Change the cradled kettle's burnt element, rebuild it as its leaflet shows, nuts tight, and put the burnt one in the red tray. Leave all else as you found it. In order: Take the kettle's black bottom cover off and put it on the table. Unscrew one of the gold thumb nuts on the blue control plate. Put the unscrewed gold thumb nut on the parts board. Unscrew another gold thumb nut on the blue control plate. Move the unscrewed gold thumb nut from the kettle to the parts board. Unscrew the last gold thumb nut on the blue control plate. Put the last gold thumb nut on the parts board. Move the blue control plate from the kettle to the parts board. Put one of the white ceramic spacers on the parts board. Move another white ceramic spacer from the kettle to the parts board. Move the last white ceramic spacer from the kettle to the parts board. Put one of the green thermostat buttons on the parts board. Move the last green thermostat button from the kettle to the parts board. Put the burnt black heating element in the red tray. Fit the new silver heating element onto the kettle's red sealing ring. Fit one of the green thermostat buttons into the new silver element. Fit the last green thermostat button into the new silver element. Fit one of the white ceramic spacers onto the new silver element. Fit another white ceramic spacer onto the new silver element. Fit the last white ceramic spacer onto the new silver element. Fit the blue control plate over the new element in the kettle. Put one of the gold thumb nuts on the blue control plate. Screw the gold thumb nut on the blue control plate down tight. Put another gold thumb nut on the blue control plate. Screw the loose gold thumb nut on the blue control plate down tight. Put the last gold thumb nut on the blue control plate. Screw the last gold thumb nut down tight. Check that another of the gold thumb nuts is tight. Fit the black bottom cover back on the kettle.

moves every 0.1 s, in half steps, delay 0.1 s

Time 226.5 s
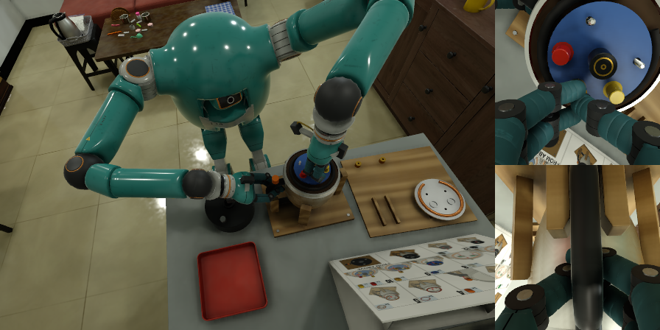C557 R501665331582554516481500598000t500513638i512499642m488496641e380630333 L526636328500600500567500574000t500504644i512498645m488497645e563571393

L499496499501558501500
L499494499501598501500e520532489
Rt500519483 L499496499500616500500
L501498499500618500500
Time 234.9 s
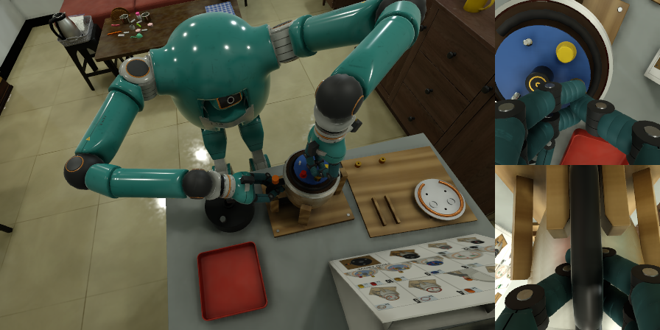C557 R501665331582554516481500598000t500513638i512499642m488496641e380630333 L526635328500600499527499404000t500503644i512498645m488497645e570582389

Rt500518483 L499500499501618501500
L500498500501618501500e504508499
L499500499500618500500
L497500500500620500500e503508497
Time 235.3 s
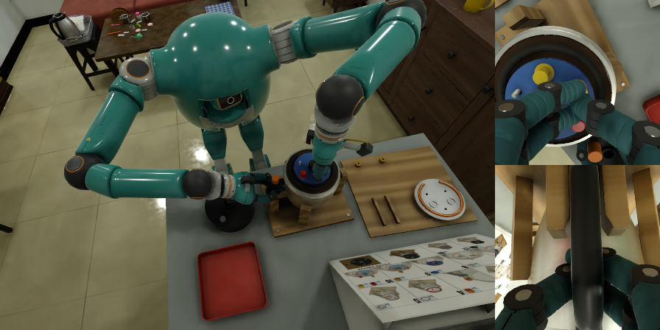C557 R501665331582554516481500598000t500513637i512499642m488496641e380630333 L526635328500600500442500418000t500503644i512498645m488497645e571585388

Rt500518484 L497502500501620501500
Rt500518485 L499500499500618503500
L499502499499618501500e504512496
L500500500500618500500
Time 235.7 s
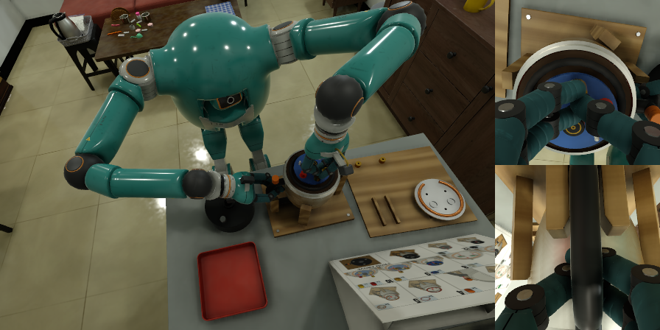C557 R501665331582554516481500598000t500513638i512499642m488496641e380630333 L526635328499600500400499494000t500503644i512498645m488497645e572587387

Rt500518484 L500500500500618500500
L499500499501620501500e503514494
L499500499501618501500
L497500500500618500500
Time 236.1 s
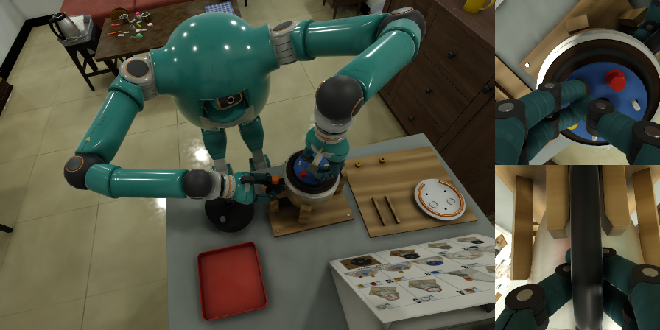C557 R501665331582554516481500598000t500513638i512499642m488496641e380630333 L526635328500600500425500566000t500503644i512498645m488497645e572590386

L499500499500618500500e501510496
L499500499501618501500
Rt500519483 L497500500501616501500
L499506501500600500500
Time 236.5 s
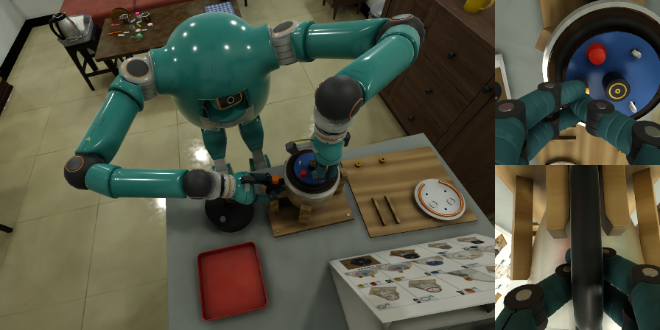C557 R501665331582554516481500598000t500513638i512499642m488496641e380630333 L526635328500600500514500599000t500503644i512498645m488497645e572593384

Rt500518484 L500508500500584500500e503506500
L500510500501574501500e504524493
L499512499500548500500e504536487
L499518499500516500500e504520496
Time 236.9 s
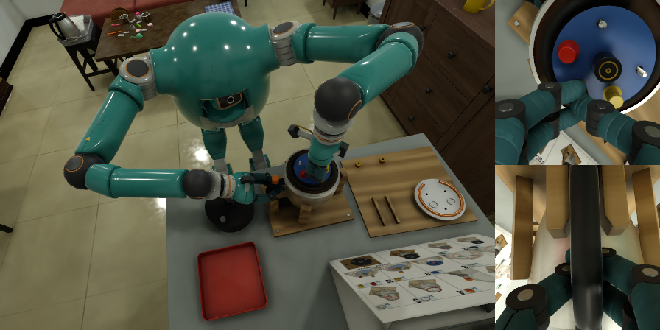C557 R501665331582554516481500598000t500513638i512499642m488496641e380630333 L526637328500600500559500580000t500503644i512498645m488497645e573596383

L497514500500464500500e501494504
L497516500501414499500e500494503
L499516499501388499500e500494503
L499516499501380499500e500494503
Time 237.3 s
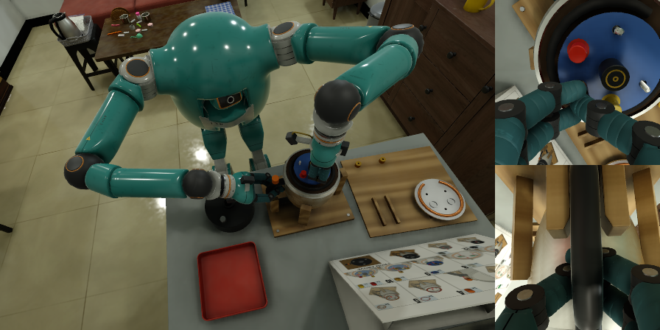C557 R501665331582554516481500598000t500513638i512499642m488496641e380630333 L526638328500600500526500597000t500503643i512498645m488497645e573597383

L499516499500378500500e503490509
L499516499500378500500
Rt500519483 L499516499501378499500
L497518497501380499500
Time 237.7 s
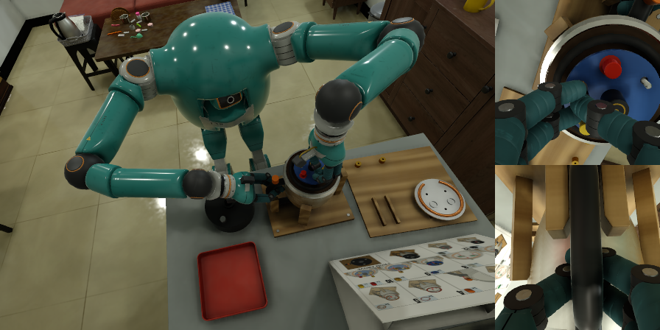C557 R501665331582554516481500598000t500513638i512499641m488496641e380630333 L526638328499600500433500574000t500503643i512498645m488497645e573594385

Rt500518484 L497518497501378499500e499490504
L497518497501378499500e500490506
L499518496501378499500e499490504
L499518496501378499500e499490504
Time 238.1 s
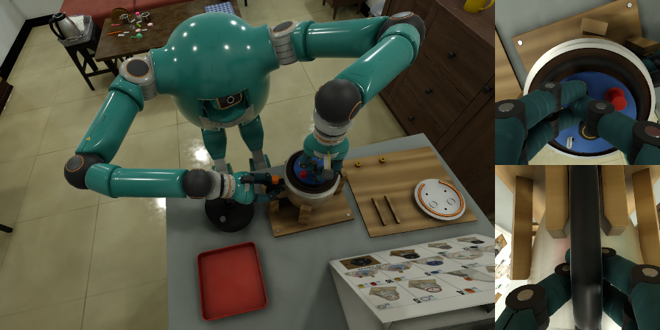C557 R501665331582554516481500598000t500513638i512499642m488496641e380630333 L526638328499600500400499506000t500503643i512498645m488497645e573592386

L500518497500378497500e497490503
L500518497500378497500e497490503
L501518496501378499500e499492504
L501518496501378499500e499492504
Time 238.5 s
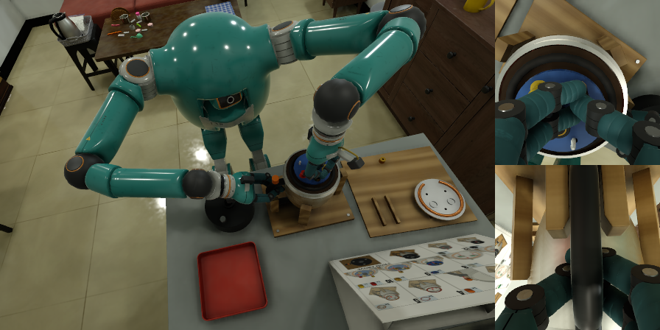C557 R501665331582554516481500598000t500513638i512499642m488496641e380630333 L526638328499600500441499419000t500503643i512498645m488497645e572588387

L501518496500378497500e499492504
Rt500519483 L503518497500378497500e499498499
L503518497501378499500e500498500
L503518497501378499500
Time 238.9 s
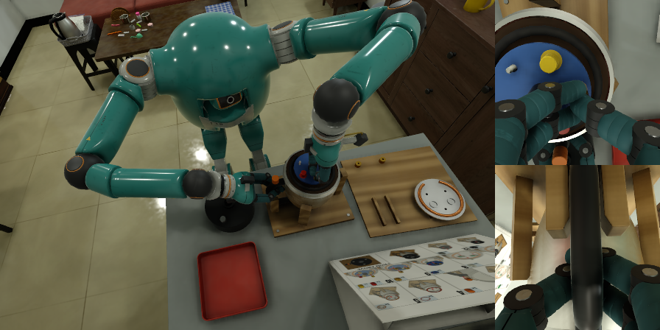C557 R501665331582554516481500598000t500513638i512499641m488496641e380630333 L526638328500600499526499403000t500503643i512498645m488497645e572586388

Rt500518484 L501518499501378499500
L501518499501378499500
L501518499501380499500t500496499i500506499m500503499e494488503
L501518499504378499500t500499500i500504500m500501500e491486503
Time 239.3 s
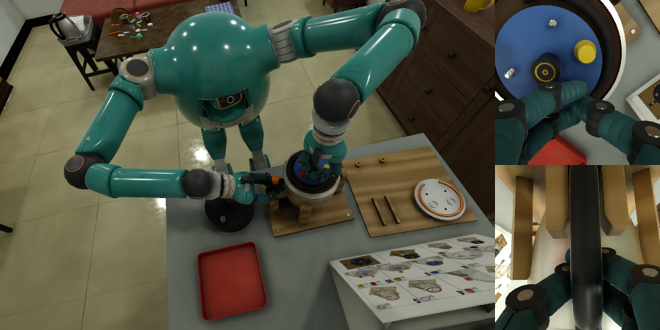C557 R501665331582554516481500598000t500513638i512499642m488496641e380630333 L526638328500600499586499449000t500503643i512499645m488497645e571585388

L503518500503378500500e492488500
L501518501501382499500i500501500e494488503
L501518501501410499500t500497499i500502499m500502499
L501518501503446500500t500496498m500503499
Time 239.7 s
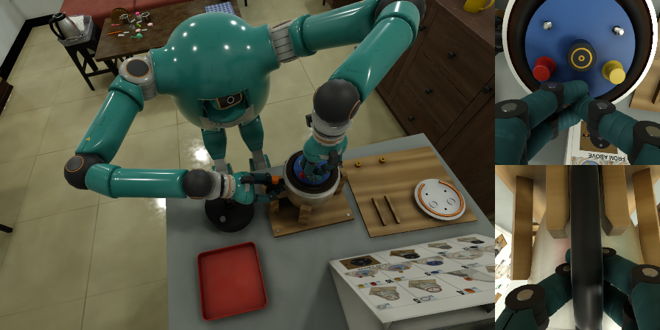C557 R501665331582554516481500598000t500513638i512499642m488496641e380630333 L526638328500600499595500532000t500504644i512500645m488497645e569581389

L500518500503464500500t500495498i500503499m500504499
Rt500519483 L500518500501470499500t500494498
L499518501501472499500i500504498m500505498e497494503
L500518500501472499500t500493497i500505498e496490504
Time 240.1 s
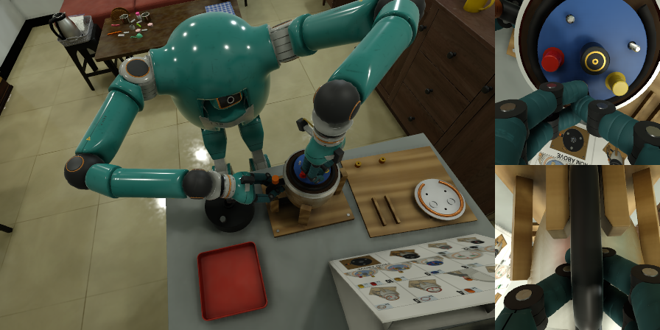C557 R501665331582554516481500598000t500513638i512499642m488496641e380630333 L526638328500600499582500557000t500503643i512499645m488497645e568579390

Rt500518484 L500518500501472501500e494490503
L499520501501472501500e487478507
L499518501503472500500e467452512
L499506501501480499500e472460511
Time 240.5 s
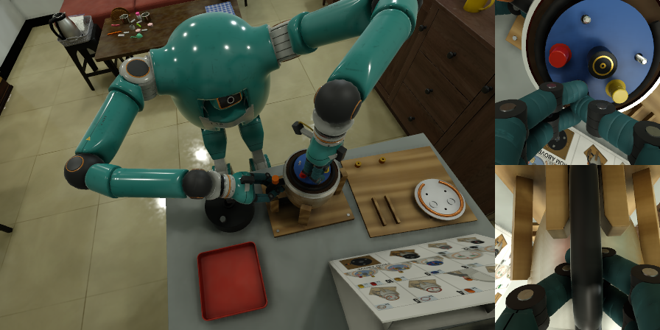C557 R501665331582554516481500598000t500513638i512499642m488496641e380630333 L526638328500600499571500570000t500503643i512499645m488497645e567576391

L499492501
L500490500
Lm500505498
Rt500518483
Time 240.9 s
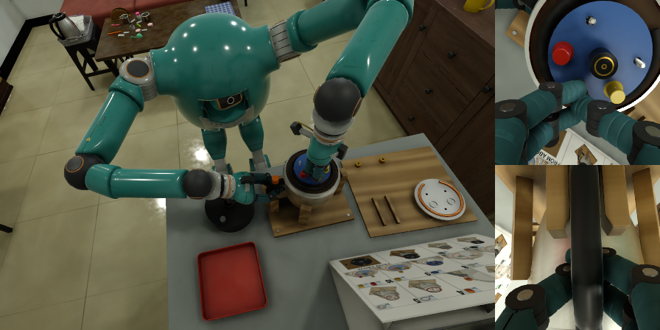C557 R501665331582554516481500598000t500513638i512499642m488496641e380630333 L526636328500600500567500574000t500503643i512499645m488497645e563571392

L499498499
L499498499500504500500
L497496500501540501500
L499492501501584501500e517524492
Rt500518485 L500494500501604501500e523534489
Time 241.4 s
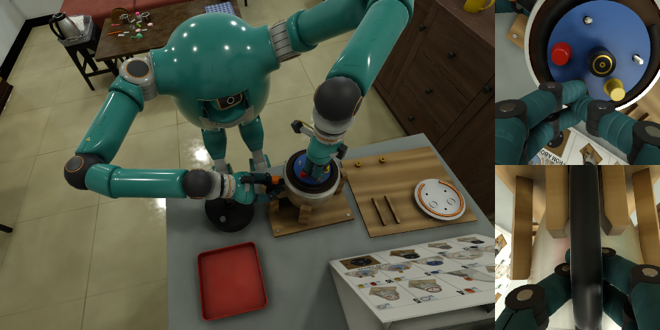C557 R501665331582554516481500598000t500513637i512499641m488496641e380630333 L526635328500600500581500559000t500503643i512499645m488497645e565573392

L501498499500608500500
L499502499499610501500
Rt500518484 L497502500501610501500
L499500499501608501500e506512494
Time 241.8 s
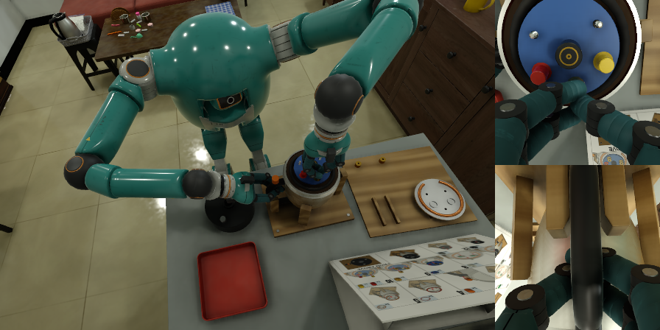C557 R501665331582554516481500598000t500513638i512499642m488496641e380630333 L526635328500600500598500481000t500503643i512499645m488497645e568578390

L499500499500608500500
Ri500482488 L499500499499610501500
Rt500518483 L500502500500610500500
L500500500500608500500e504512496
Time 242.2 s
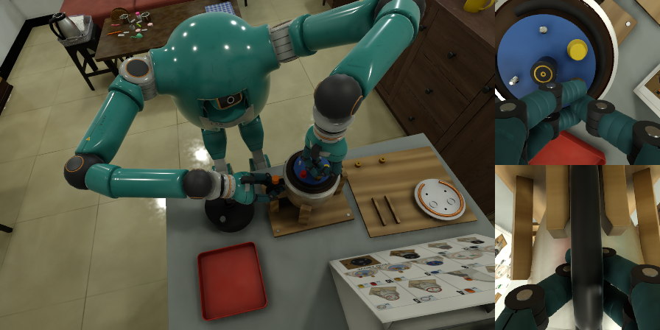C557 R501665331582554516481500598000t500513638i512499641m488496641e380630333 L526635328500600500561500421000t500503643i512499645m488497645e569581389

Ri500482489 L497500500501610501500
L497500500501610501500
Rt500518485m500484491 L499500499500610500500e504512496
L499500499500608500500
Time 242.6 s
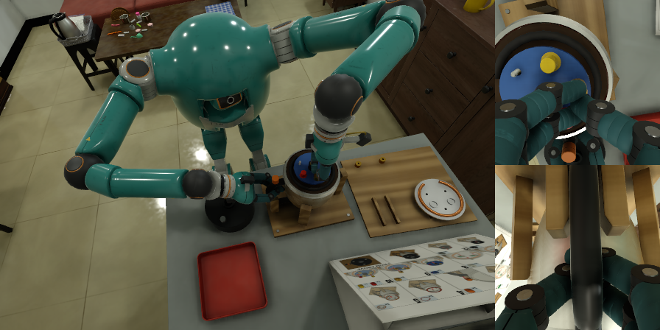C557 R501665331582554516481500598000t500513637i512499641m488496641e380630333 L526635328500600500484500401000t500503643i512499645m488497645e570584388

L497500500500610500500
Rt500518484m500484490 L499508499501610501500e504512496
L500514500501604501500
L500518500500568500500
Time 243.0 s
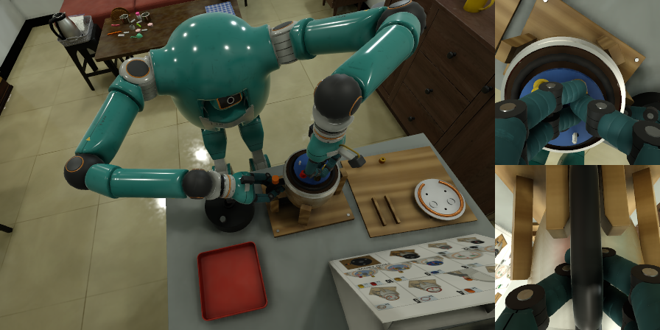C557 R501665331582554516481500598000t500513638i512499641m488496642e380630333 L526636328500600500412500453000t500503643i512499645m488497645e571587387

L497516500499522501500
L497514500500466500500
L497514500500420500500
L497516500501398499500e499492504
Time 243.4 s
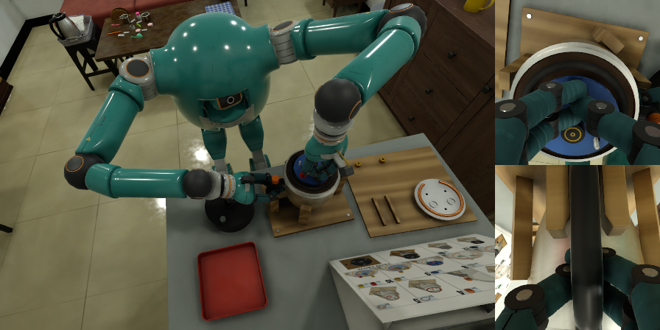C557 R502665331582554516481500598000t500513638i512499641m488496642e380630333 L526638328500600499411500454000t500503643i512499645m488497645e572588387

Rt500519483 L499516499501392499500e496488504
L499516499501394499500e496488504
Rt500518484i500483490 L499516499501394499500
L499516499501392499500
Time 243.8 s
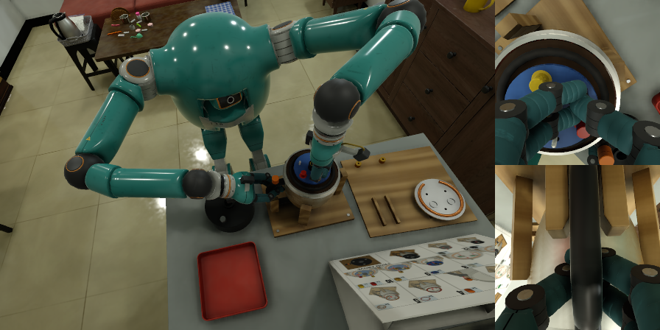C557 R501665331582554516481500598000t500513638i512499641m488496642e380630333 L526638328500600499469499405000t500503643i512499645m488497645e571585388

L497516497501392499500
Ri500482489 L497516497501392499500e494488503
L500516497501392499500e494488503
L500516497501394499500e494488503
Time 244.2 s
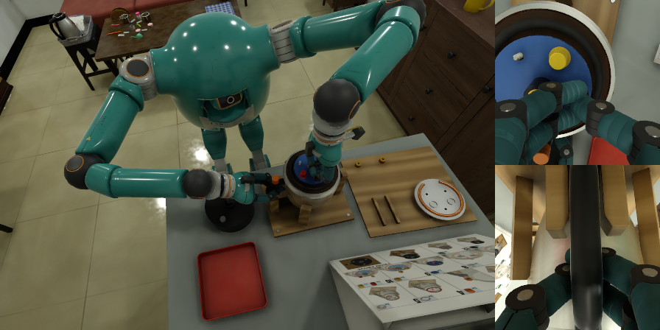C557 R501665331582554516481500598000t500513638i512499641m488496642e380630333 L526638328500600500546500411000t500503643i512499645m488497645e570582389

L500516497501394499500
L500516497501392499500
L500516497501392499500
Rt500519483 L500516497501392499500e491486503
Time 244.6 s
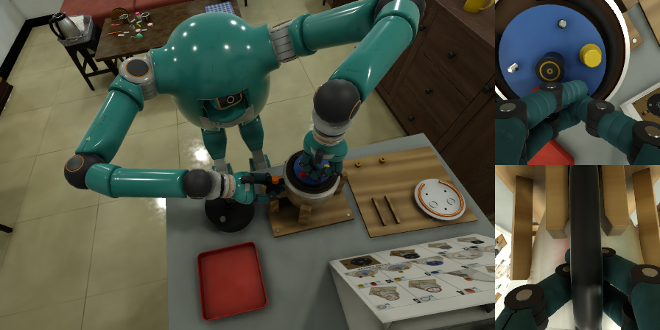C557 R502665331582554516481500598000t500513638i512499641m488496642e380630333 L526638328500600500595500468000t500503643i512499645m488497645e569579390

L501514499501396499500i500507498
L501502499501430499500t500498500i500504500m500502500
Rt500518484 L501490499t500499500i500503500m500501500
L500488497500494500500t500498499i500501499
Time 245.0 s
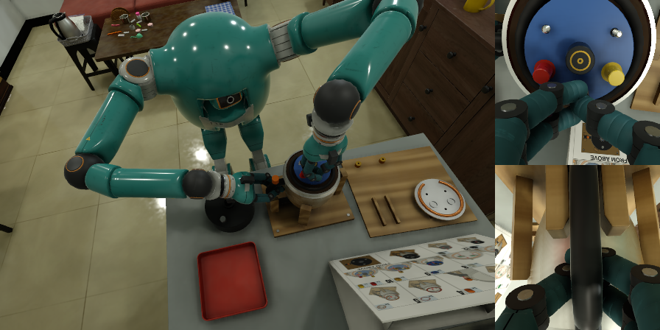C557 R501665331582554516481500598000t500513638i512499641m488496642e380630333 L526637328500600500596500527000t500504644i512499646m488497645e567577390

L499492499t500496498i500502498m500502499
L497498500500498500500t500495498i500503498m500503499
Lt500495498i500504498m500504499
L500498500500502500500t500495497m500504498
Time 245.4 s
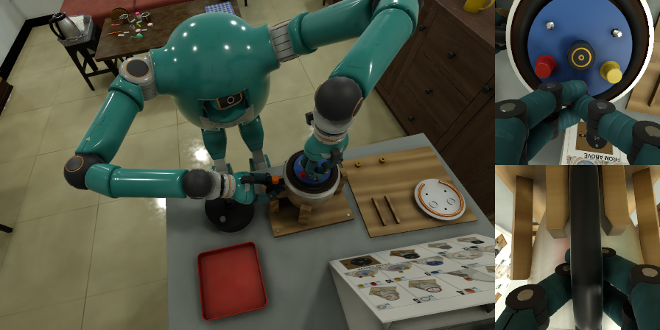C557 R501665331582554516481500598000t500513638i512499641m488496642e380630333 L526636328500600500596500528000t500503644i512498646m488496646e567576391

L500492500499514501500t500499499i500501499m500501499
L499486499500530503500t500507500i500493500m500494500
L499486499500552506500t500513502i500487501m500488501
Rt500519483 L499490499500564508500i500487501m500488501
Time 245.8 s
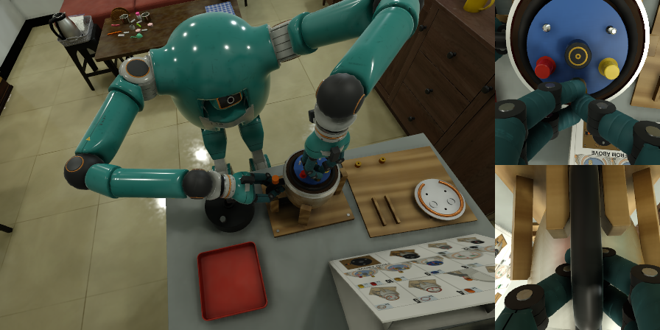C557 R502665331582554516481500598000t500513638i512499641m488496642e380630333 L526634328498600500599502512000t500506644i512496645m488494645e568577391

L500496500500546506500m500492501
L497500500500518503500
Rt500518484 Lt500502500
L499500499t500501500
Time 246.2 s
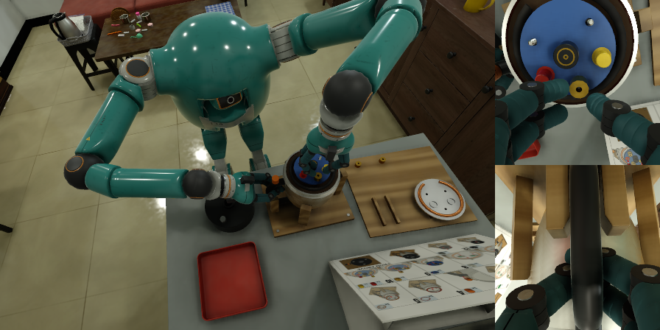C557 R501665331582554516481500598000t500513638i512499641m488496642e380630333 L526633328495600501599505485014t500516646i512485646m488485646e569579391

hold
L503512497
L506526497
L506534500
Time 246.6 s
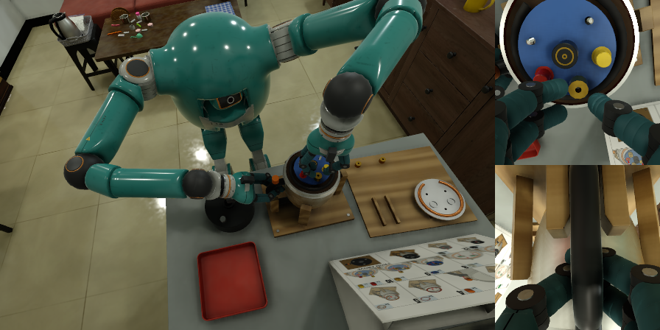C557 R501665331582554516481500598000t500513638i512499641m488496642e380630333 L527636328495600501599505485015t500517646i512484646m488484646e570580391

Rm500483489 L501534501501502499500
Rt500518483 L499520499e499500499
L499508499500500500500t500496500
Rm500484490 Lt500495500
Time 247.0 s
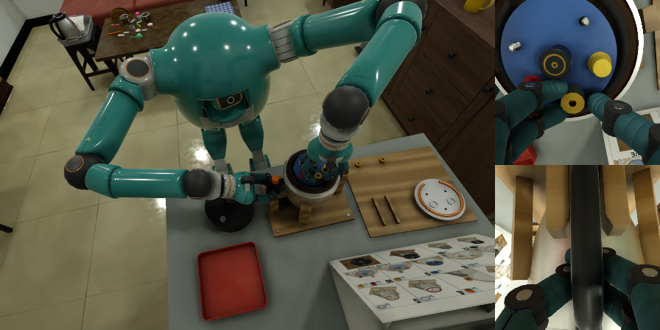C557 R502665331582554516481500598000t500513638i512499641m488496641e380630333 L527640328495600501599505484016t500517646i512484646m488484647e570581390

Ri500483490 Lt500495500
Rt500518484 Lt500499500
Rt500518485 Lt500496498i500503499m500504499
Lt500493497i500507498m500507498
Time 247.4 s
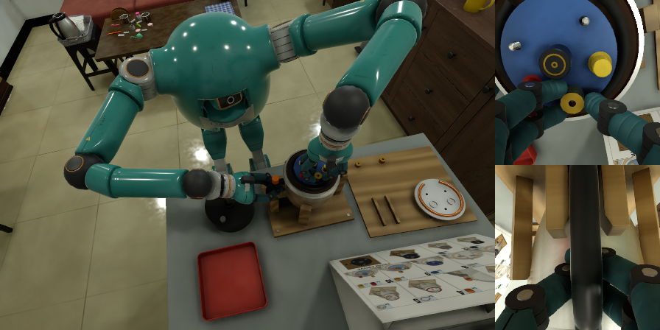C557 R501665331582554516481500598000t500513637i512499641m488496641e380630333 L527640328495600501599505484012t500514646i512484646m488484647e570581390

L499500499500498500500t500490495i500509497m500509497
Rt500518484 L499500501500476500500
L499500501500452500500t500490496i500509497
Ri500482489 L499498501500442500500
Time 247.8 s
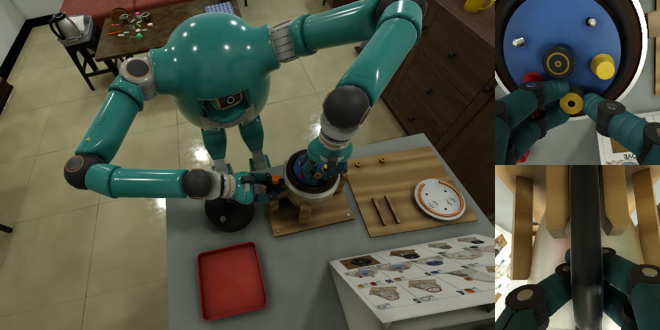C557 R501665331582554516481500598000t500513638i512499642m488496641e380630333 L527640328495600500600505502008t500511645i512485646m488487646e570580391

L499498501500438500500t500491497
Rt500518483 L499500501501438499500
L497500500501442499500t500493497i500507498m500505498e493484507
L497498500499462499500t500494497i500506498
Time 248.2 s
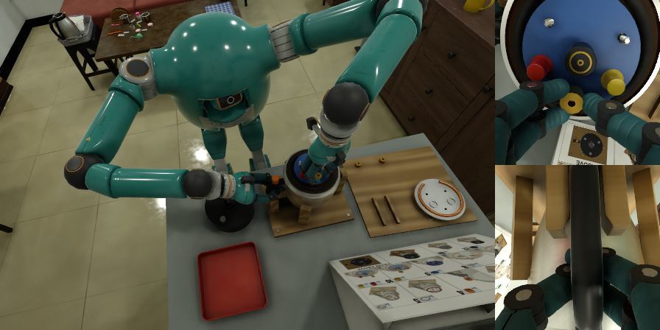C557 R502665331582554516481500598000t500513638i512499641m488496641e380630333 L527640328495600499589505546008t500512645i512485646m488487646e570578392

L499494499m500504499
Rt500518484 L499494499500498500500m500503499
Rt500518485 L499492499
L499488499
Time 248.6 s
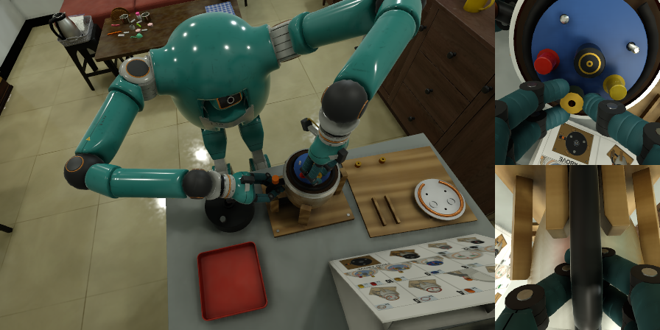C557 R501665331582554516481500598000t500513637i512499641m488496641e380630333 L527639328496600498585505552009t500512645i512485646m488487646e569577393

L499484499
Rt500518484 L499478499
L499474499
L499482501
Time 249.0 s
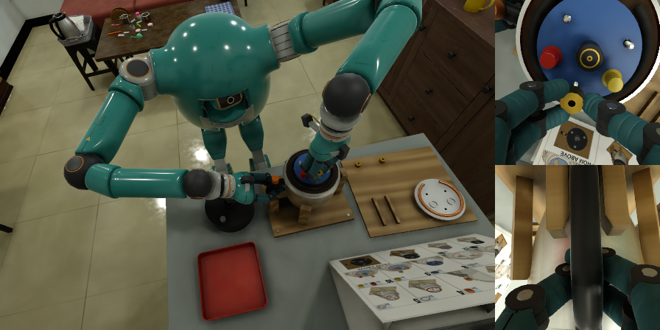C557 R501665331582554516481500598000t500513638i512499641m488496641e380630333 L527635328495600497586505552009t500512645i512485646m488487646e569576393

L499494501
Rt500518483
L499500499
L500500500500502500500
L518498513500514500500
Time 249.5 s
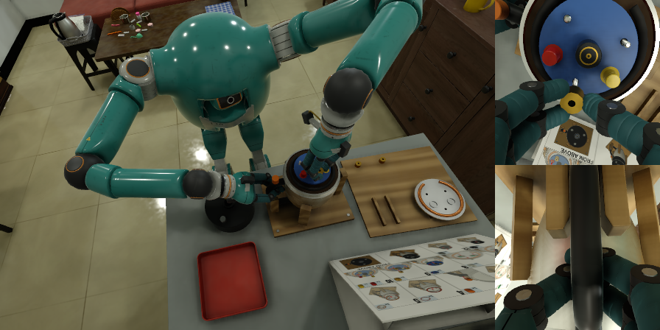C557 R501665331582554516481500598000t500513637i512499641m488496641e380630333 L527634328495600497586505551009t500512645i512485646m488487646e569576394

Rt500518484 L544494530500528500500
Rt500518485 L573494549500536500500
L593498563500538500500e567542571
L604500569501538501500
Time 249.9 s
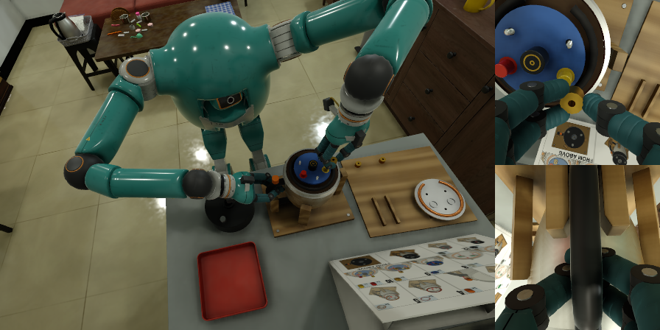C557 R501665331582554516481500598000t500513638i512499641m488496641e380630333 L542633338495600498596505529009t500512645i512485646m488487646e580581405

Rt500518484 L608500570501536501500
L607500572501536499500t500493497i500508497m500505498
L604502572501538499500t500492497m500506498
L600524567501538499500t500491497i500509497
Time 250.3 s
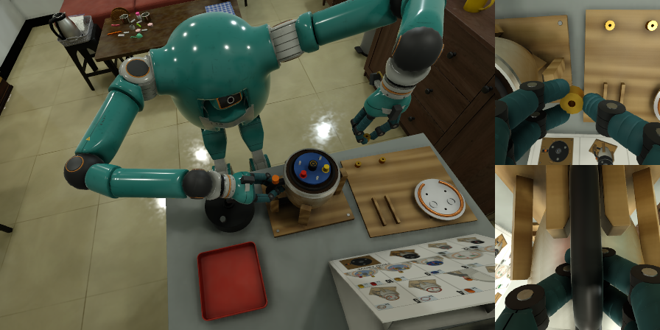C557 R502665331582554516481500598000t500513638i512499641m488496641e380630333 L565633354494600500600506501008t500512645i512486646m488487646e590591424

Rt500518483 L591550562500538500500m500506498
L567582546500538500500
L544608530501536499500
L521622516501532499500
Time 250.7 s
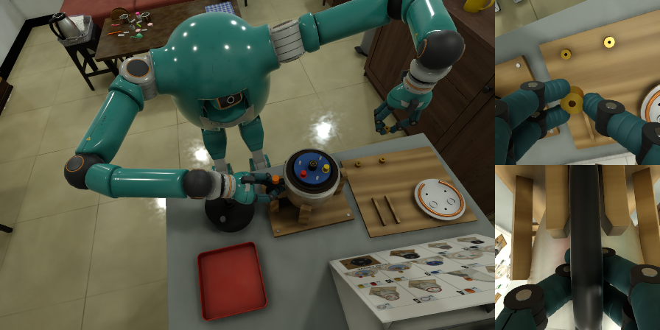C557 R502665331582555516481500598000t500513638i512499641m488496641e380630333 L580647364494600501597506477008t500512645i512486646m488487646e593599436

Rt500518484 L508626506500526500500
Rt500518485 L501626501500514500500
L497620500
L497600500
